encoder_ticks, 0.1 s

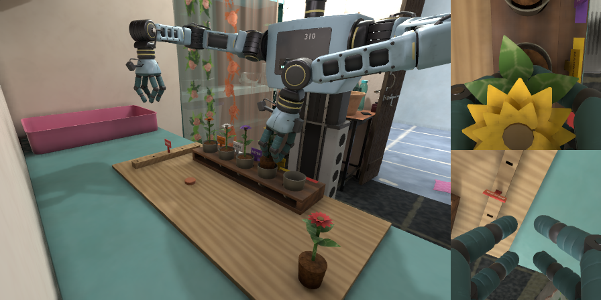R joints 111 66 -110 93 -81 89 -89, 490 -367 238, 0 0 -100, 42 -91 0, 13, tips 19 -15 131, 19 15 131, -19 14 131, -19 -14 131. L joints 90 52 -106 125 -95 64 -107, 370 105 126, 0 -23 -97, -100 0 0, 0, tips 19 7 131, 19 -9 131, -19 -7 130, -19 5 131. Torso joints 712. Base. Camera 869 454 368, -63 -69 -36, -74 67 0
3316,2794,793,3109,1123,3058,1035,13,19,-15,131,19,15,131,-19,14,131,-19,-14,131,3076,2635,840,3473,962,2775,832,0,19,7,131,19,-9,131,-19,-7,130,-19,5,131,712,0,0,2048

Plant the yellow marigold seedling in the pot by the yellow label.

3316,2795,793,3109,1123,3058,1035,14,19,-15,131,19,16,131,-19,14,131,-19,-15,131,3046,2629,821,3460,923,2747,835,0,19,3,130,19,-2,128,-19,-3,129,-19,0,129,713,0,0,2048
